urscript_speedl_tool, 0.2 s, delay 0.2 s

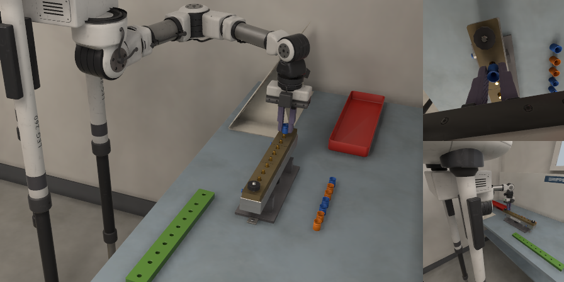R 220 664 1324, 1 100 0, 93 0 -36, 17. Base. Camera 797, 1 47 88, 100 -3 0

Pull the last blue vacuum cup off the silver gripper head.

speedl(in_tool([0.000, 0.208, 0.009, 0.00, 0.00, 0.00]), a=5)
rq_move(255)
set_base([0.000, 0.000, 0.00])
